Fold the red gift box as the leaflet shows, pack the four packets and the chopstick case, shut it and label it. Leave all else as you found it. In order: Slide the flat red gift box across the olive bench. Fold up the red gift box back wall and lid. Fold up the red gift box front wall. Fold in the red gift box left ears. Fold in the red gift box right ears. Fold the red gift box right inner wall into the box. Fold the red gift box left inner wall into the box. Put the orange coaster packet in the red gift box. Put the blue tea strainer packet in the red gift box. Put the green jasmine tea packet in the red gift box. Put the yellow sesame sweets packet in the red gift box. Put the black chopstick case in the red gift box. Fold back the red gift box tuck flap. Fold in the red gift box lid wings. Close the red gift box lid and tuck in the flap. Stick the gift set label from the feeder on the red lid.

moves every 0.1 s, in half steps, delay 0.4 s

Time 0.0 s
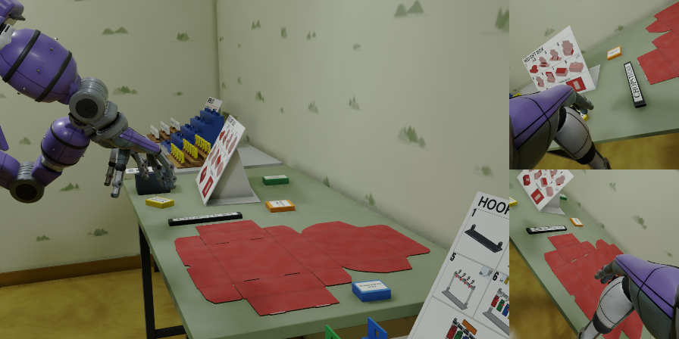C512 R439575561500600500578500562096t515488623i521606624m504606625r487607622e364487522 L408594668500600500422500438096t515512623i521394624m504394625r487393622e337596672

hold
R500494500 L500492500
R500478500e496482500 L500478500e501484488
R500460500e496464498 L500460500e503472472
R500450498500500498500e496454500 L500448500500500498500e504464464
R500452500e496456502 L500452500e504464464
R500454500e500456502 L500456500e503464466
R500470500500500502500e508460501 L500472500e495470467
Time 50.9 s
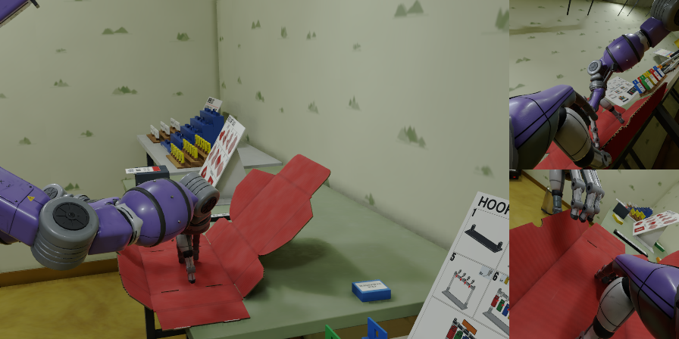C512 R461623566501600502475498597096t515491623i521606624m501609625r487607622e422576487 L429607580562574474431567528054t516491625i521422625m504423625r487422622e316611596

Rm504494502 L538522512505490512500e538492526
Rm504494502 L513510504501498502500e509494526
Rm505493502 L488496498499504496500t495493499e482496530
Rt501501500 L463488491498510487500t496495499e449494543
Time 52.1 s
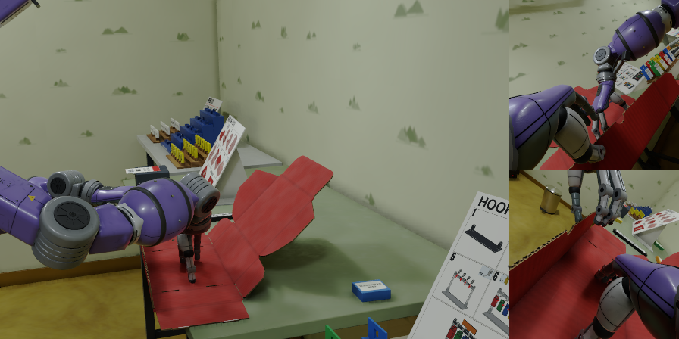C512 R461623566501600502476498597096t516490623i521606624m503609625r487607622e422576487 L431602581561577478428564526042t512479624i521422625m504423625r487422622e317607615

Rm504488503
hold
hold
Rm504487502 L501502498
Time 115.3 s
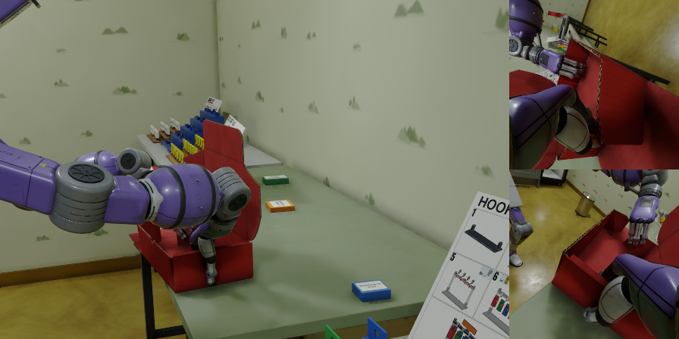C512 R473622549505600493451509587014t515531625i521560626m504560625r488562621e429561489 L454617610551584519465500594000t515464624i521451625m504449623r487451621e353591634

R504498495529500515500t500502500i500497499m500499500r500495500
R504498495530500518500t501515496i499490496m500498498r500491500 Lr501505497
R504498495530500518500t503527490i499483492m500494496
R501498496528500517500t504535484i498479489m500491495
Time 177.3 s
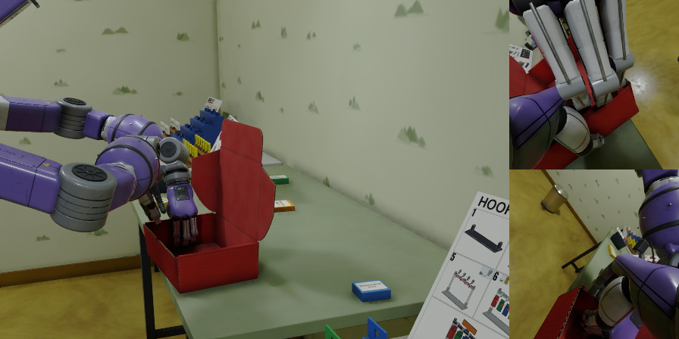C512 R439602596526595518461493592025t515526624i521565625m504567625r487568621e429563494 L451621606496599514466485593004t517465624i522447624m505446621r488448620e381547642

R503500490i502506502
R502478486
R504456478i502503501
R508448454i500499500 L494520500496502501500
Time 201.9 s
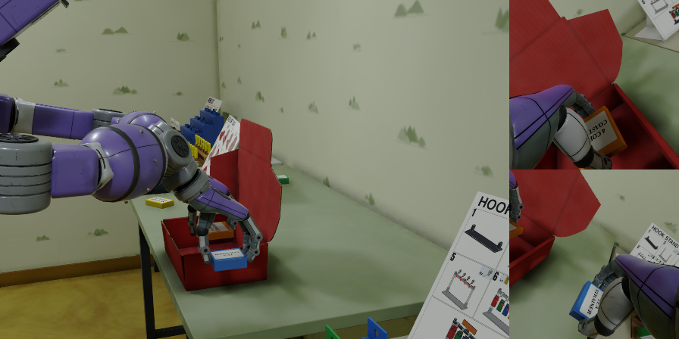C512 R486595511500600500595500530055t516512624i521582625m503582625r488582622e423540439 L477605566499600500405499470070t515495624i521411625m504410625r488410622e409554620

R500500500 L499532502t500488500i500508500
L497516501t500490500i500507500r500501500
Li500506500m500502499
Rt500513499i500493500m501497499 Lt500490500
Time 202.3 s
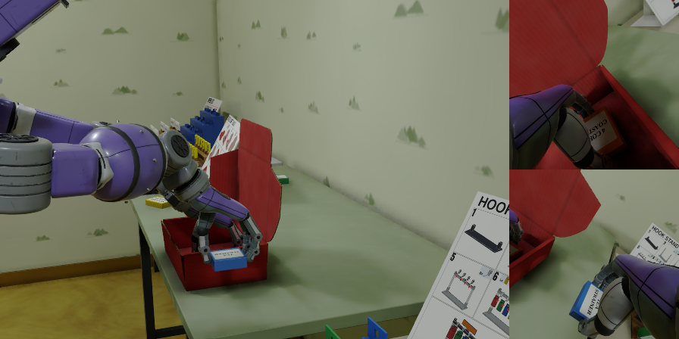C512 R486595511500600500595500530055t516512625i521582625m503582625r488582622e423540439 L477620566500600500405500470070t515495624i520411625m504410625r488410622e408561619

hold
Lm500502500
hold
Rt501514499r500498500 L502498501
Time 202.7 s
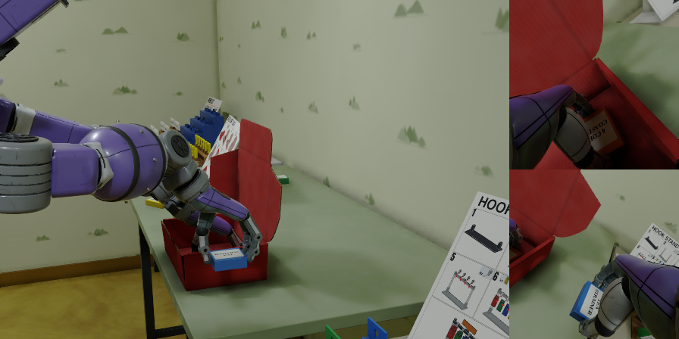C512 R486595511500600500595500530055t515512624i521582625m503582625r488582622e423540439 L477622566500600500405500470070t515496624i520411625m504410625r488410622e407562619

hold
hold
hold
Rt500516498i500491499m500496499 Lt500495500i500503500m500501500r500501500
Lt500501500i500501500m500501500r500501500
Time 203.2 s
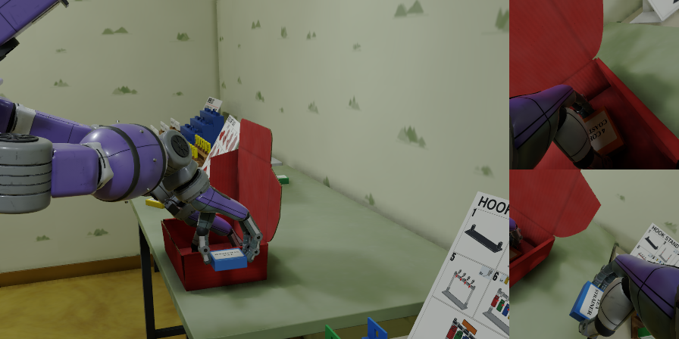C512 R486595511500600500595500530055t515512624i521582626m504582625r488582622e423540439 L477621566500600500405500470071t515496624i520411625m504410625r488410622e407562619

Li500499500m500499500r500499500
Rt500515498 Lt500501500i500498500m500498500r500498500
Lt500501500i500497500m500497500r500497500
Lt500502500i500497500m500497500r500496500
Rt501514499i500492500 Lt500507500i500493500m500493500r500493500
Lt500506500i500495500m500495500r500495500
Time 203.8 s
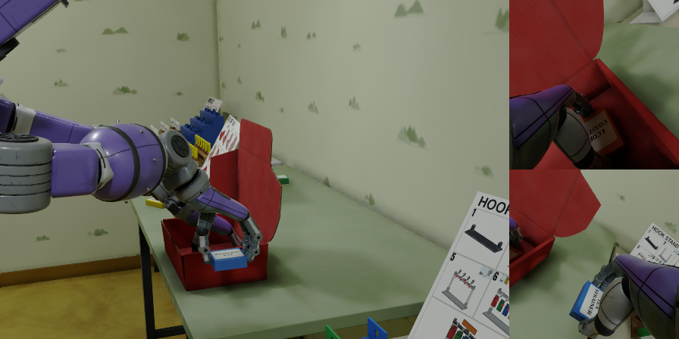C512 R486595511500600500595500530055t515512624i521582625m504582625r488582622e423540439 L477621566500600500405500470074t515498624i520410625m504409625r488409622e407562619

Rt501513499
Rt500514498
Rt500516498i499491499
Rt500517498
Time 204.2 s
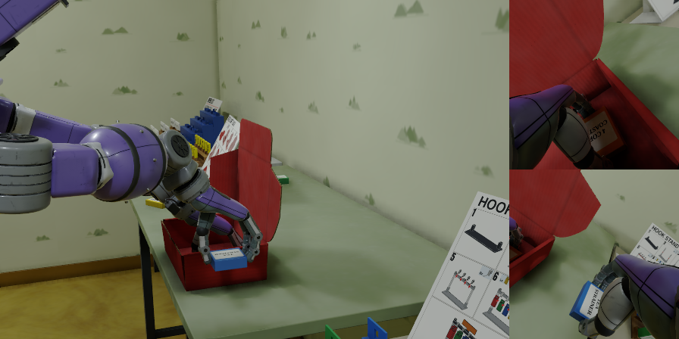C512 R486595511500600500595500530055t515512624i522582626m504582625r488582622e423540439 L477621566500600500405500470084t515502624i521403625m504403625r488403622e407562619

hold
Rt501516498
hold
L500482500
Rt500515498 L501448498
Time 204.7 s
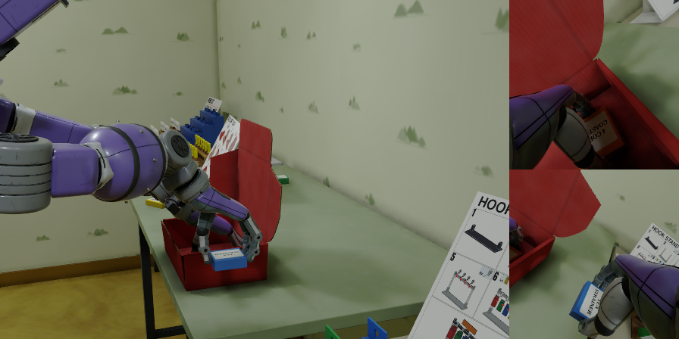C512 R486595511500600500595500530055t515512624i521582626m504582625r488582622e423540439 L477621566500600500405500470088t515505624i521402625m504402625r488402622e407562619

L501418498
L498404499e511452512
L486410512e503452524
L466424534e486462546
R497500518t500514499i500492500 L445450556e466476567
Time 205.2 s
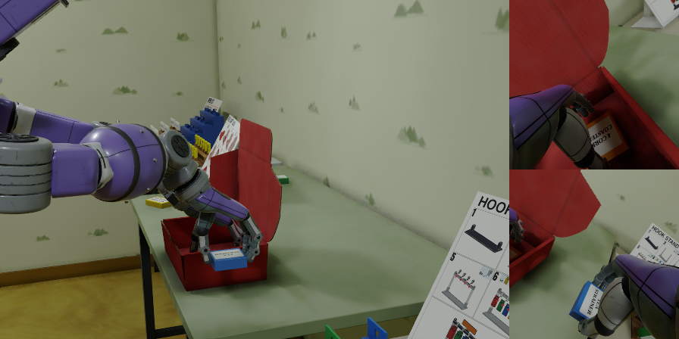C512 R486595511500600500595500530055t516512624i521582626m504582625r488582622e423540439 L477611566500600500405500470088t515505624i521402625m504402625r488402622e408558620

R487500548 L429476574e447488582
R479498579 L421492584e433496588
R477496600t500516498i500491499r499498500e552504560 L424496589498498499500e423496587
R475496605t500517498i500490499e555504572 L432492592496496499500e414494582
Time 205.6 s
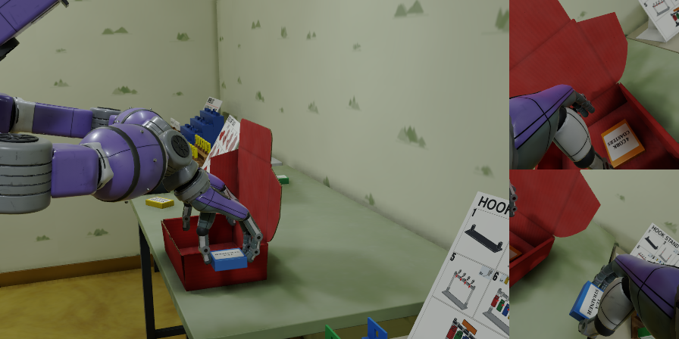C512 R486595512500600500595500530055t515512624i521582626m504582625r488582622e424540440 L471595572501600500405501470088t515505624i521402625m504402625r488402622e405550629

R472498604m500495500e550506576 L442484599494494498500e405488577
R470500604e546508581 L450478606495492496500e396482570
R470500604t501516498i500491499m500496500e542508586 L459476611494490494500e390476562
R471500606e538508594 L464478608492488493500
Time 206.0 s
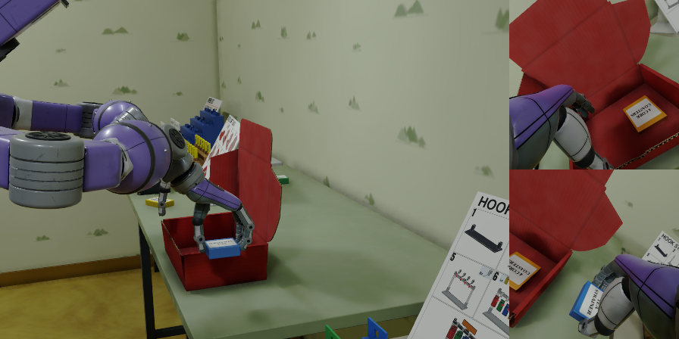C512 R481595531500600500595500530055t515512625i521582626m504582625r487582622e434541452 L455593591502600499405501468088t515505624i521402625m504402625r488402622e389549648

R470502608t500514498i500492499e532510600 L467476607490488493500
R470502608r501498500e525508602 L470474604490490493500
R469500606t500513498m500497499e518506604 L472470602490488493500
R475500607t500513499i500493499e510504608 L472468602490486491500
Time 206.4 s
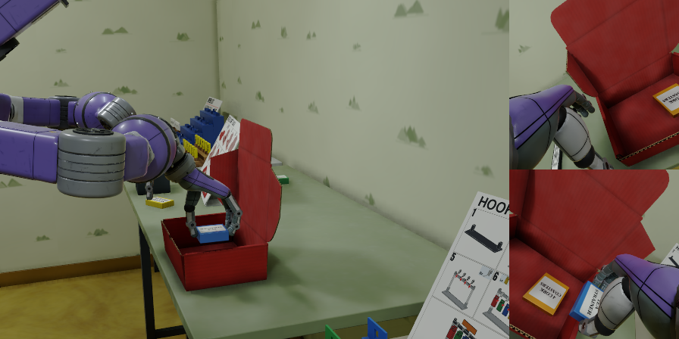C512 R475595554499600500595500530055t515512625i521582626m504582625r487582622e443543470 L446588614507600494408504462088t515505624i521402625m504402625r488402622e366545661

R485502608e501502609 L473466599490486491500
R493516596i500493500 L476464597488486490500
R498540573 L479458600487484490500
R501564544t500515499i500492500 L482454599487484488500
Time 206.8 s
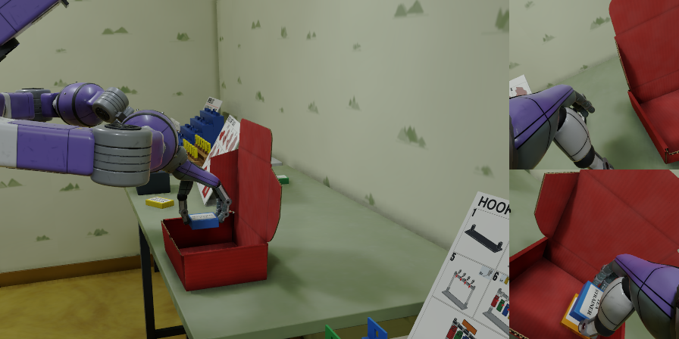C512 R469595577499600500595501530055t515512624i521582625m504582625r488582622e447544493 L440582636514598487412506453088t515505624i521402625m504402625r488402622e344539666

R501580517t500515498 L484452598487484488500
R501584503t500516498i500491499m500496499e490542505 L487452601487484488500
R501574496e491534501 L491454602489484488500
R501556498e491528501 L491454604489482488500
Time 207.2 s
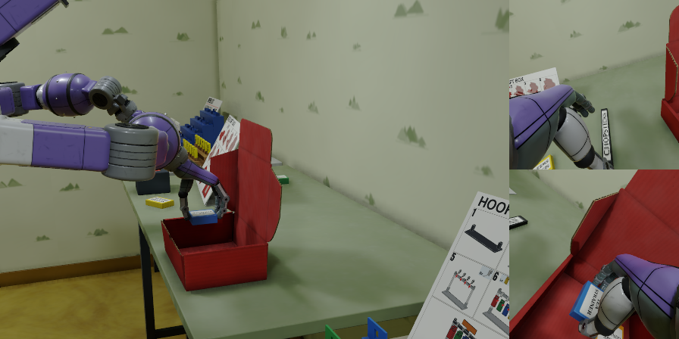C512 R468603593499600499595501530055t515512625i522582626m504582625r488582622e445549510 L436573657523595480418508443088t515505624i521402625m504402625r488402622e329535665

R500538500e494520500 L489452601487482488500
R501524498t500514499m500496500e496512501 L489450603487482488500
R501508498501500498500 L490454600487484490500
L487458594488484490500
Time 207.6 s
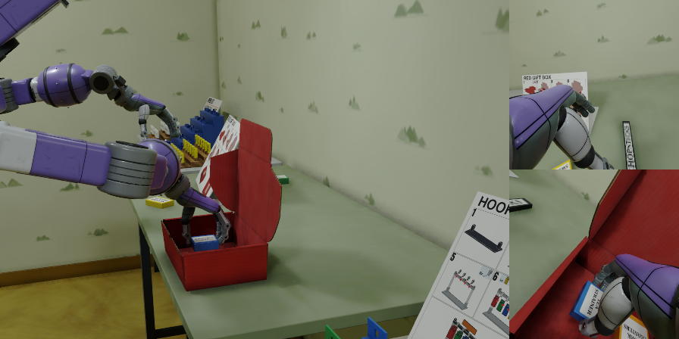C512 R468618594500600500595500530055t515512625i522582625m504582625r488582622e443556511 L434563679534590475426509433088t515505624i521402625m504402625r488402622e325533664

R500502500 L488466584490486491500
L490476560494490492500
L496490526497494495500
hold
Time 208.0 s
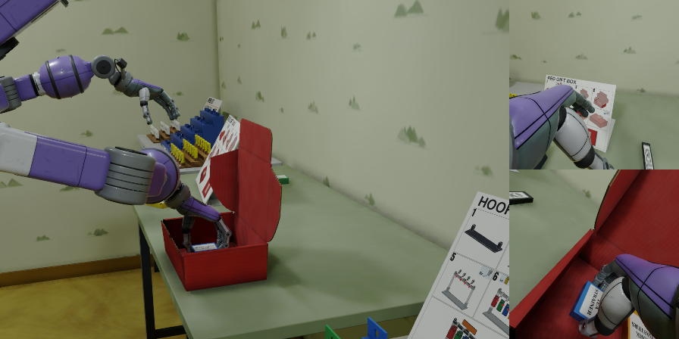C512 R468621594500600500595500530055t515512625i522582625m504582625r488582622e442558511 L431552700545584470436507423088t515505624i521402625m504402625r488402622e328533665

hold
L500500500
Rt500508500i500496500m500498500r500499500
Rt501500500i500500501m500499500r500500501
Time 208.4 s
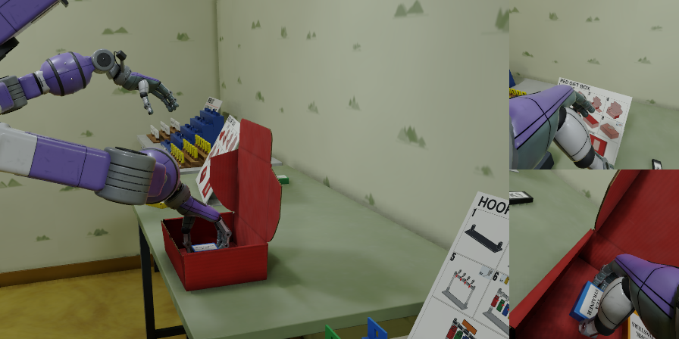C512 R468621594500600500595500530055t515512625i522582625m504582625r488582622e442558511 L430549708550581470440507420088t515505624i521402625m504402625r488402622e330533665

Rt500499500i500501500m500501500r500501500
Rt500499500i500501500m500502500r500502500
Rt500498500i500502500m500503500r500503499
Rt500498500i500503500m500503500r500503500
Rt500493500i500507500m500506500r500507500
Ri499505500
Rt500496500
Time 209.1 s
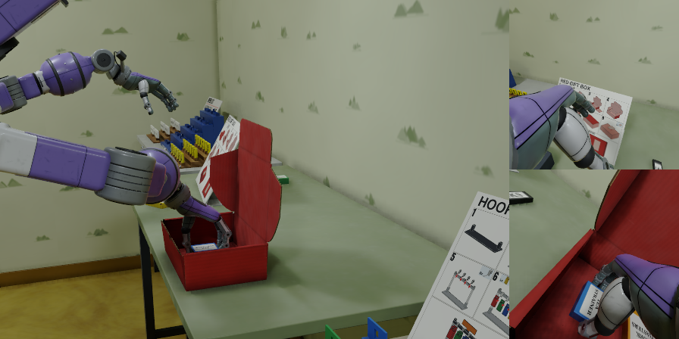C512 R468621594500600500595500530059t515510625i522584626m504584625r488584622e442558511 L430549708550581470440507420088t515505624i521402625m504402625r488402622e330533665

hold
hold
hold
R498466499 Lt500504500i500495500m500496500r500495500
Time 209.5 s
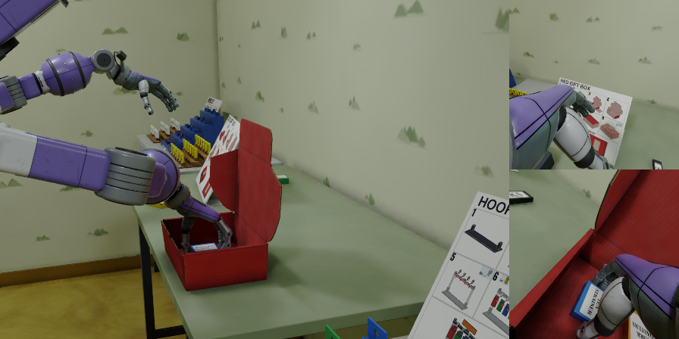C512 R468621594500600500595500530071t515503625i521590626m504590625r488591622e442558511 L430549708550581470440507420088t515505624i521402625m504402625r488402622e330533665

R499432497 Lt500508499m500492500r500493500
R501412498e515452492 L500500500i500495500r500493500
R500412500499498502500e514448496 Li500496499r500496500
R498424499499488502500
R495442494500476500500
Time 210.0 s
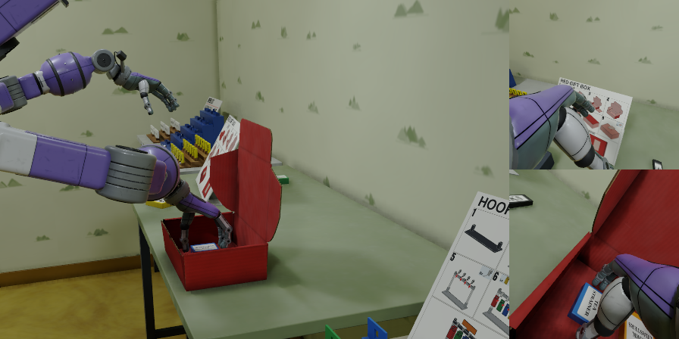C512 R468614594500600500595499530072t515503625i521590626m504590625r488591622e444555510 L430549708550581470440507420096t515509624i521398625m504398625r488397622e330533665

R493464489500468500500
R492482487500466500500
R492492487500464500500
R492494487500464500500
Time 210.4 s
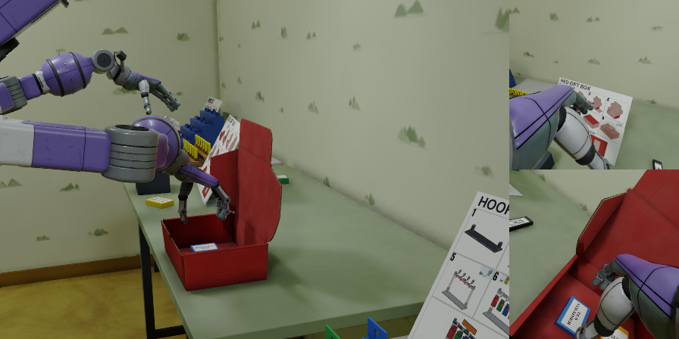C512 R467598593500600500592500539072t515503625i521590626m504590625r488591622e446546507 L430549708550581470440507420096t515512623i521395624m504394625r488393622e330533665

R492496487500464500500
R490496486500464500500e502488467
R490498486499464502500
R492498485499464502500
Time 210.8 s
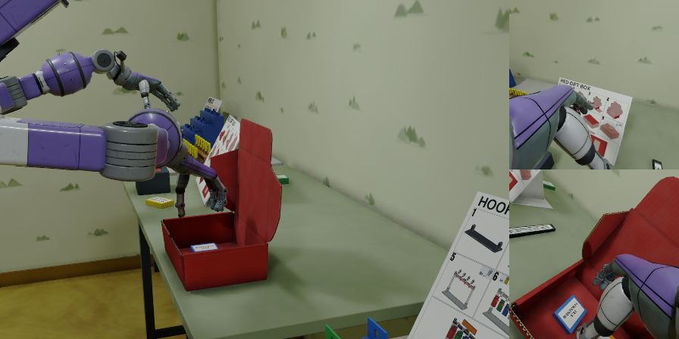C512 R465595590501600500579499561072t515503625i521590626m504590625r488591622e447545499 L430549708550581470440507420096t515512623i521395624m504394625r488393622e330533665

R492500485500464500500
R490500486500464500500
R490500486499464502500
R492498487501464503500
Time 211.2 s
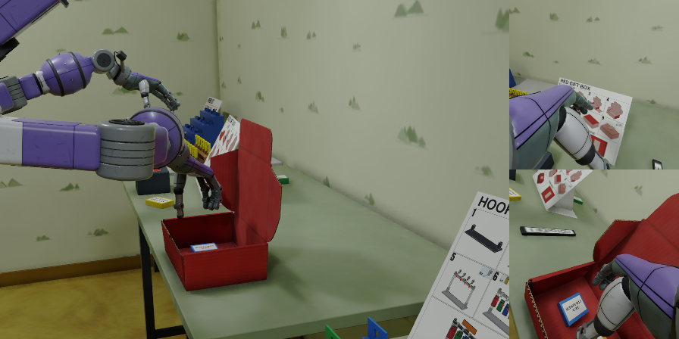C512 R463595587500600500559500581072t515503625i521590626m504590625r488591622e447543492 L430549708550581470440507420096t515512623i521395624m504394625r488393622e330533665

R492498487502464501500
R490498486500464500500
R489498488500464500500
R488500490500464500500e499500496
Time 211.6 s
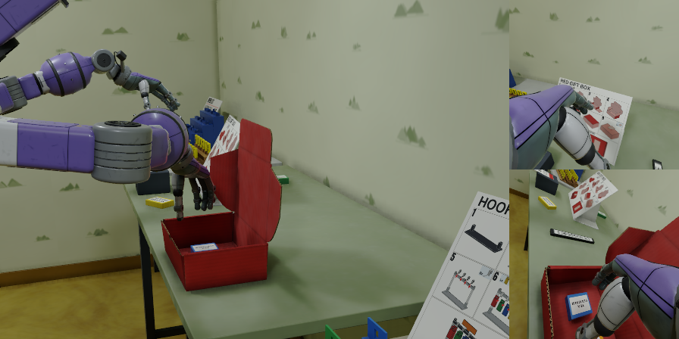C512 R461595584500600500536500593072t515503625i521590626m504590625r488591622e447543487 L430549708550581470440507420096t515512623i521395624m504394625r488393622e330533665

R489500488500464500500e499498496
R492500487500462500500
R492500487499464502500
R491500489499466502500
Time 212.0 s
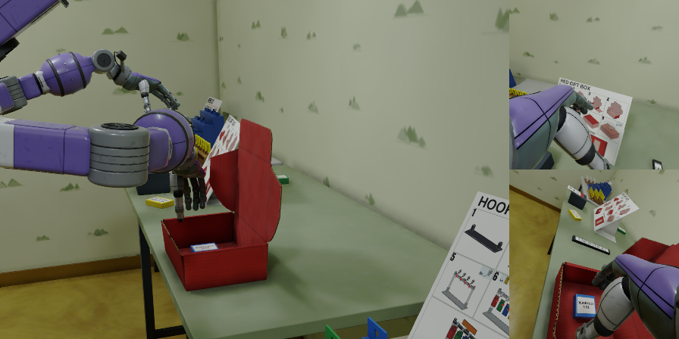C512 R459594582500600501510499600072t515503625i521590626m504590625r488591622e446543484 L430549708550581470440507420096t515512623i521395624m504394625r488393622e330533665

R494498492500478500500
hold
R500500500
hold
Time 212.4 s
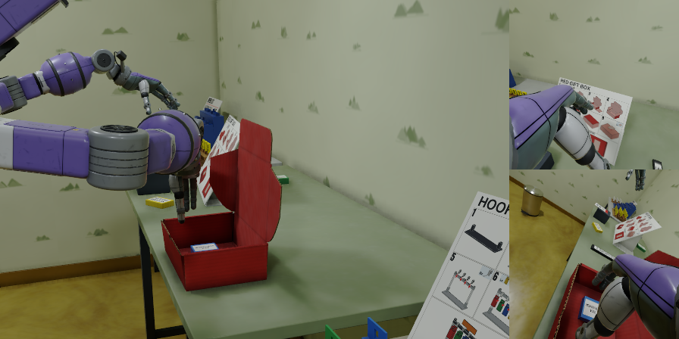C512 R457594579500600501486499599072t515503625i521590626m504590625r488591622e446544484 L430549708550581470440507420096t515512623i521395624m504394625r488393622e330533665

hold
hold
hold
R502500501498500499500
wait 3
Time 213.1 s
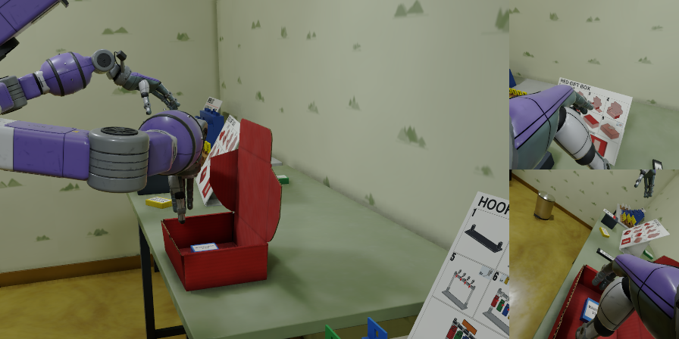C512 R457594579500600501479499598072t515503625i521590626m504590625r488591622e446545484 L430549708550581470440507420096t515512623i521395624m504394625r488393622e330533665

hold
B500501499
B500503499
B499505498
B498506497
B498507496
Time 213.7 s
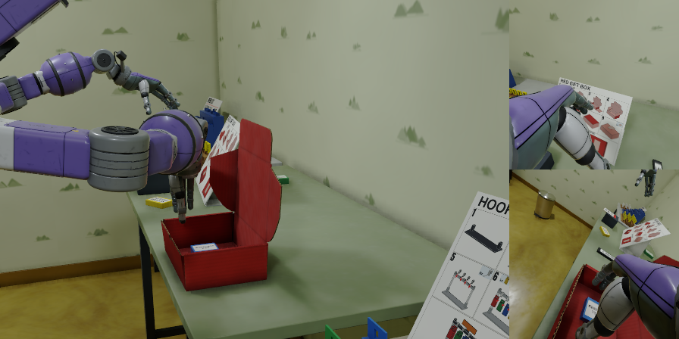C512 R457594579500600500479500598072t515503625i521590626m504590625r488591622e446545485 L430549708550581470440507420096t515512623i521395624m504394625r488393622e330533665

B498508496
B498510495
B498512494
B497513494
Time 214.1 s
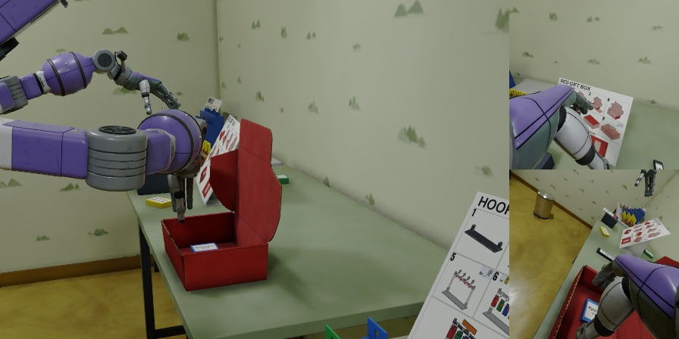C512 R456594580500600500480500598072t515503625i521590626m504590625r488591622e444545486 L431549709549581470439507421096t515512623i521395624m504394625r488393622e330533668

B496514493
B496515492
B496517491
B496518491
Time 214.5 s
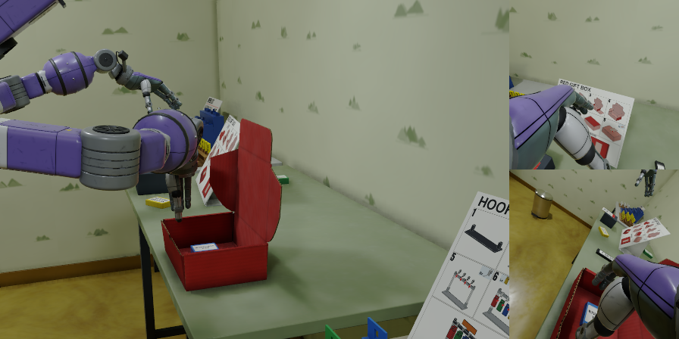C512 R454594582500600500482500598072t515503625i521590626m504590625r488591622e441545489 L431549712549582469438507422096t515512623i521395624m504394625r488393622e330533672

B496520490
B495521490
B495522489
B495523488
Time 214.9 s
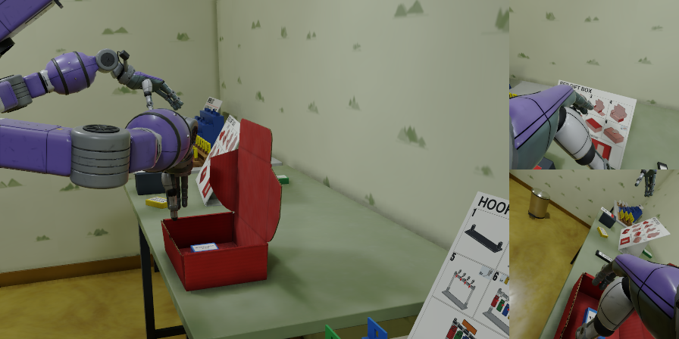C512 R452594586500600500485500599072t515503625i521590626m504590625r488591622e436545492 L432549716548582468436507423096t515512623i521395624m504394625r488393622e329533679

B494525487
B494526487
B494527487
B494528486
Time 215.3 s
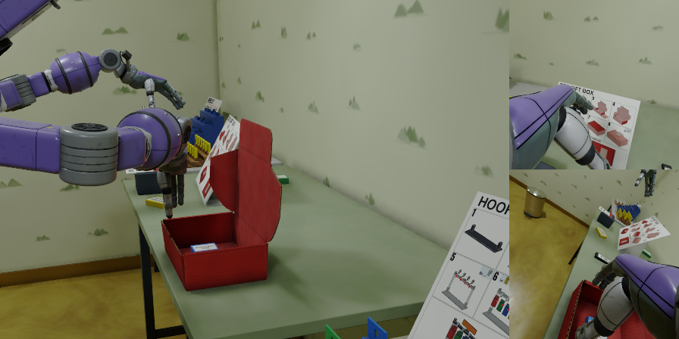C512 R448594590500600500488500599072t515503625i521590626m504590625r488591622e430545497 L433549721547581466434507426096t515512623i521395624m504394625r488393622e329533687

B493529485
B493530484
B493532484
B493533484
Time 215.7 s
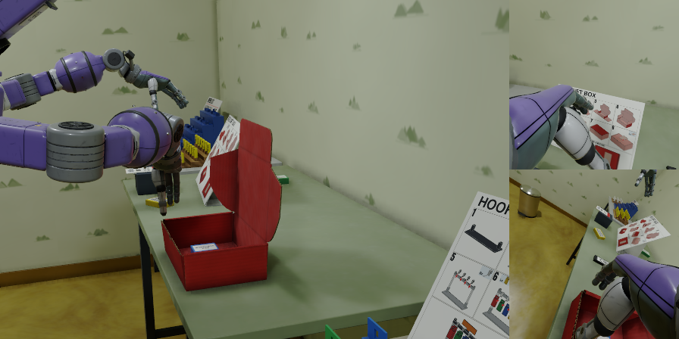C512 R445594596500600500492500600072t515503625i521590626m504590625r488591622e422545504 L434549728546582464431507428096t515512623i521395624m504394625r488393622e330533698

B492534484
B492534483
B492535482
B492536482
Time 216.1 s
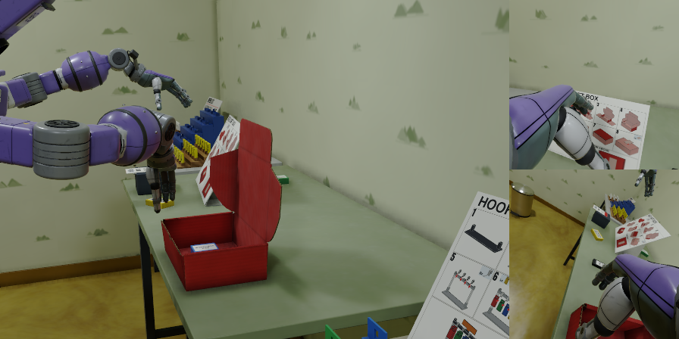C512 R441594603500600500497500600072t515503625i521590626m504590625r488591622e414545512 L437549735544582462427507432096t515512623i521395624m504394625r488393622e330533710

B492537482
B492537481
B492537481
B491538481
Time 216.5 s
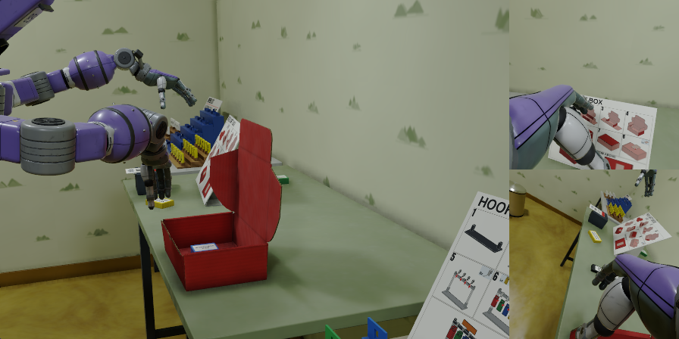C512 R436594611500600500502500600072t515503625i521590626m504590625r488591622e405545522 L439549743542582460424507435096t515512623i521395624m504394625r488393622e332533724

B491539480
B491540480
B491541480
B491540480
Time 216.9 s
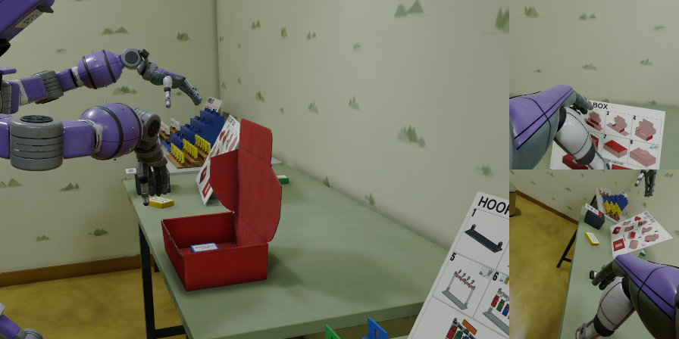C512 R432594620500600500507500600072t515503625i521590626m504590625r488591622e396545532 L443549751539582458420507440096t515512623i521395624m504394625r488393622e334533738

B491540480
B491541479
B491542479
B491542479
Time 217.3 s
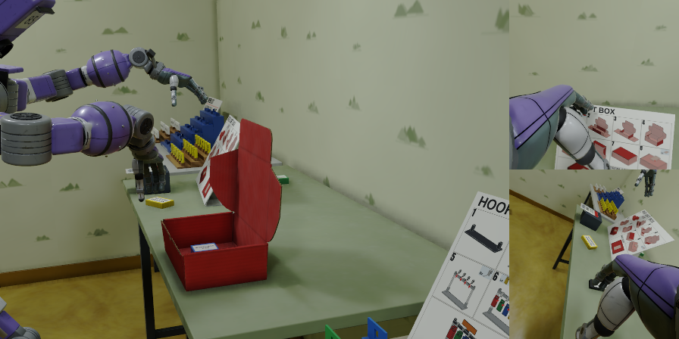C512 R428594630500600500513500599072t515503625i521590626m504590625r488591622e387545544 L447549761537581455417507445096t515512623i521395624m504394625r488393622e338533754

B491542479
B491542479
B491542479
B491542479
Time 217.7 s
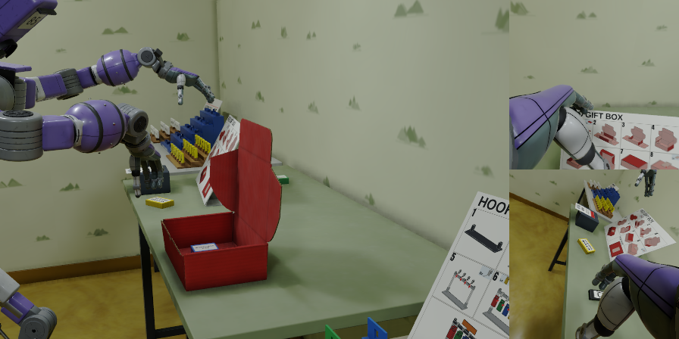C512 R425594640500600500520500598072t515503625i521590626m504590625r488591622e378545557 L452549769534582453414507450096t515512623i521395624m504394625r488393622e343533769

B491542479
B490542479
B490542479
B491542479
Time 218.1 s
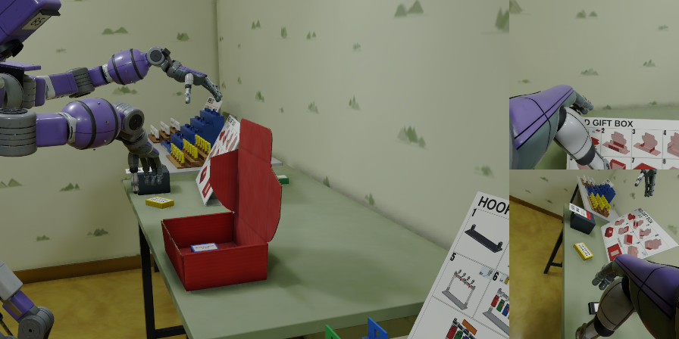C512 R423594650500600500526500597072t515503625i521590626m504590625r488591622e371545571 L457549778531582451411507456096t515512623i521395624m504394625r488393622e349533785

B491541479
B491540479
B491541479
B491540480
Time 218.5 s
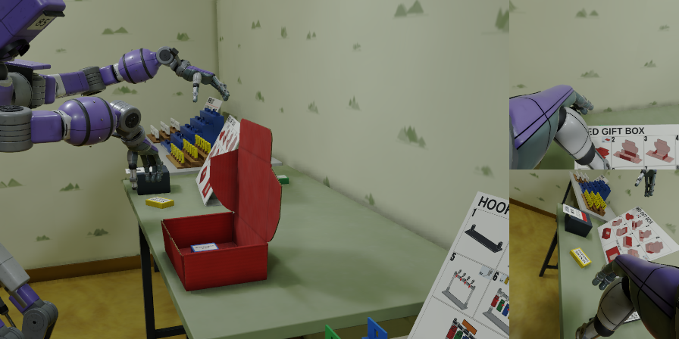C512 R421594661500600500532500595072t515503625i521590626m504590625r488591622e364545585 L463549786528581449408507461096t515512623i521395624m504394625r488393622e355533800

B491540480
B492539481
B492539481
B491538480
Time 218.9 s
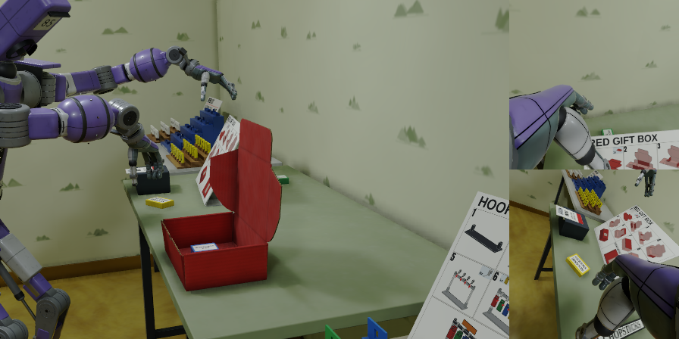C512 R419594671500600500538500593072t515503625i521590626m504590625r488591622e358545599 L470549793524582448406507467096t515513623i521395624m504394625r488393622e363533814

B491538481
B492537482
B492536482
B492536482
